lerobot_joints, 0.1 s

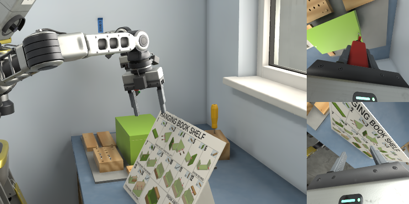R joints 127 58 -122 95 -76 80 -28, 484 -331 308, 17 1 -98, 86 -49 15, 72. L joints 93 43 -80 73 88 -93 0, 563 273 289, 15 -7 -99, 50 87 2, 42. Torso joints 443. Base. Camera 186 -1546 613, 24 95 -22, 97 -25 -3
{"right_j1.pos": 127.0, "right_j2.pos": 57.9, "right_j3.pos": -122.1, "right_j4.pos": 95.1, "right_j5.pos": -76.4, "right_j6.pos": 80.3, "right_j7.pos": -28.4, "right_grip.pos": 65, "left_j1.pos": 93.1, "left_j2.pos": 43.3, "left_j3.pos": -80.0, "left_j4.pos": 73.4, "left_j5.pos": 87.6, "left_j6.pos": -92.8, "left_j7.pos": -0.1, "left_grip.pos": 38, "t1.pos": 443.0, "forward.pos": 0.0, "left.pos": 0.0, "turn_left.pos": 0.0}

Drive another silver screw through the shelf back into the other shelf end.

{"right_j1.pos": 126.8, "right_j2.pos": 57.4, "right_j3.pos": -122.0, "right_j4.pos": 94.5, "right_j5.pos": -76.2, "right_j6.pos": 80.3, "right_j7.pos": -28.6, "right_grip.pos": 65, "left_j1.pos": 91.7, "left_j2.pos": 42.6, "left_j3.pos": -80.6, "left_j4.pos": 71.8, "left_j5.pos": 88.3, "left_j6.pos": -92.8, "left_j7.pos": -2.0, "left_grip.pos": 29, "t1.pos": 442.2, "forward.pos": 0.0, "left.pos": 0.0, "turn_left.pos": 0.0}
